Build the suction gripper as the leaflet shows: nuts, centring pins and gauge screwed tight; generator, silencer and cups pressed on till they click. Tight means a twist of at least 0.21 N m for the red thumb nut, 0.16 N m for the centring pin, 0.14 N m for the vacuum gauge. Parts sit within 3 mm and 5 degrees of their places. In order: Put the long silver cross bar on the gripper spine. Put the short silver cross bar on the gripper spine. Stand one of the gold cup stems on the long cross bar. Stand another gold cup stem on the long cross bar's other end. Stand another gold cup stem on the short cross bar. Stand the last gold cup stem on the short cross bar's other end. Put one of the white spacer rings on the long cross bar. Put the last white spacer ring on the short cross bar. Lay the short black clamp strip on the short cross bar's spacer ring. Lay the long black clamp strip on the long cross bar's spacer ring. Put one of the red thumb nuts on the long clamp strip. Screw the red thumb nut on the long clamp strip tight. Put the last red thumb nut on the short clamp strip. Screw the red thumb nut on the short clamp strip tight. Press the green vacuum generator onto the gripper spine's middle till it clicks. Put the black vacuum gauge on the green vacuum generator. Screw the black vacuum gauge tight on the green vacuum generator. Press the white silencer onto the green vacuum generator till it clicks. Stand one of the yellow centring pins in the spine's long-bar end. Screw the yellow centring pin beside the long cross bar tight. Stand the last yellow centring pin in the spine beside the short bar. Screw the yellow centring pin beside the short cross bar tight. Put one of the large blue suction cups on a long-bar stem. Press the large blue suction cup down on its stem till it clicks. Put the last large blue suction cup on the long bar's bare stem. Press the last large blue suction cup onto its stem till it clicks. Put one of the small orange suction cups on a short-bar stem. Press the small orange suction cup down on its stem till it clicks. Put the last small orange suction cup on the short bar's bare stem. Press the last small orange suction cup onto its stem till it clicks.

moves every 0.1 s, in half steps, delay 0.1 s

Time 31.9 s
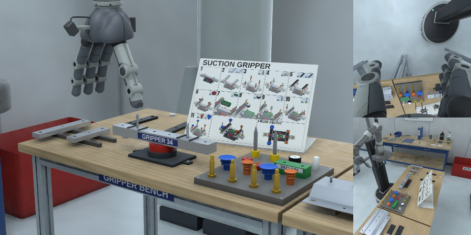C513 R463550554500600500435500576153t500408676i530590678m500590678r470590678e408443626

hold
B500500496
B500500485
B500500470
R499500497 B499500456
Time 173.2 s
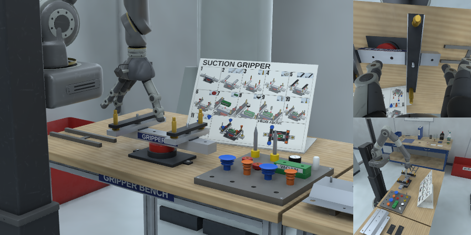C513 R467595704500600500421500561153t500409676i530621660m500589678r470625657e464443651

R512466493500502500500t500512500
R534456481t500511500i500504496m500489500
R557454470t500508500m500488500
R576462462500502500500t500507500m500488500
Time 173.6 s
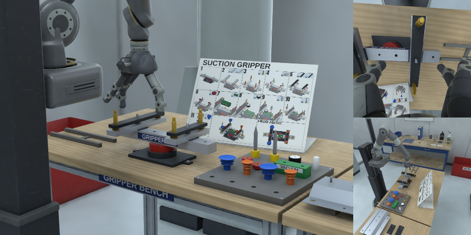C513 R472587701500600500421500561131t500422676i530620661m500575678r470625657e464438641

R588474456t500506500m500488500
R592484451499504502500t500506499m500488500
R593490450501504503500t500507499m500488500
R595494451t500508499m500488500
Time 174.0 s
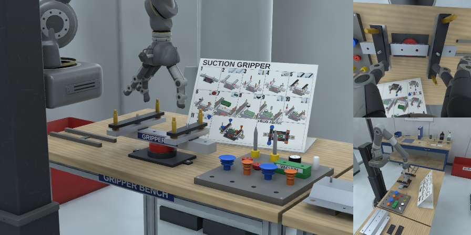C513 R491582691499600501422499563109t500429676i530620661m500560678r470625657e469437630

R593498450500502500500t500509500m500488500
R592500451t500509500m500488500
R592502451500504500500t500510500m500488500
R595506451t500510500m500488500
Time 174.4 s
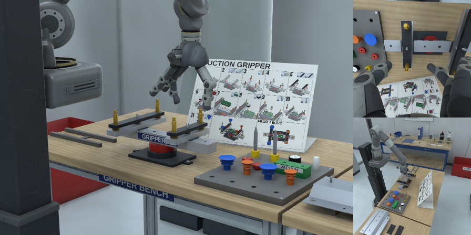C513 R515581678498600502423497564082t500439676i530620661m500544678r470625657e477440623

R592512451500504500500t500510500m500488500
R590522452t500509500m500495500
R587532453500504500500t500512500m500495500
R580548459t500512500m500497500
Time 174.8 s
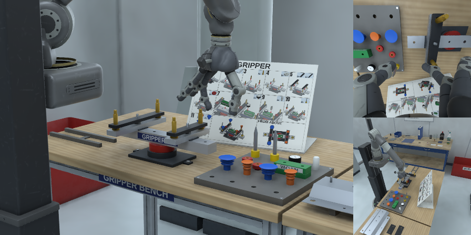C513 R533585669497600502425497566064t500449676i530620661m500535678r470625657e487447617

R571564463501502498500t500512500
R552576472t500512500
R533576483501502498500t500507499i500503497m500488497r500498502
R517564493t500503500i500505496m500499500r500499500
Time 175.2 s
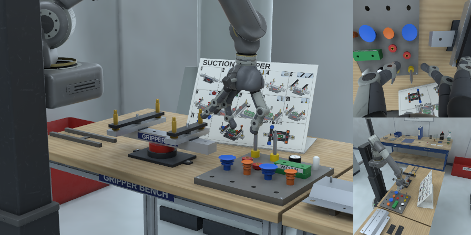C513 R547600661497600502426496567047t500462676i530620661m500532678r470625657e499460616

R505548498t500506499i500504496m500493498r500499501
R502532501t500502500i500505496m500506501r500500499
R500518500i500505496r500504496
Rr500504496
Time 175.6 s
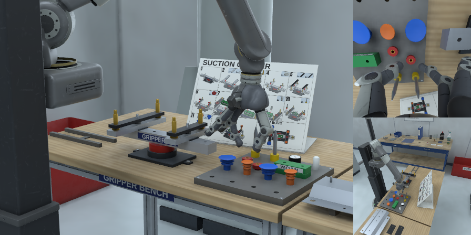C513 R549610661497600502426496567039t500466675i530621661m500528677r470621660e502465617

Ri500503497r500503497
Rr500503497
hold
Rr500503497
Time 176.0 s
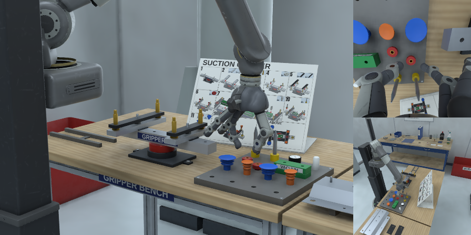C513 R548610661498600502426497567043t500466675i530625657m500532678r470619662e502465618

hold
Rr500503497
Rr500503497
R500504500r500503497
R500520500r500503497
R502538501r500507494
R502540501500502500500
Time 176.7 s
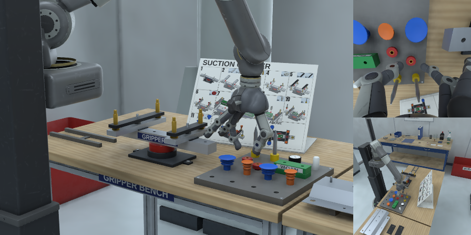C513 R549614661497600502426496567043t500466675i530625657m500532678r470618663e504468618

R501532498
R500518500r500503497
hold
hold
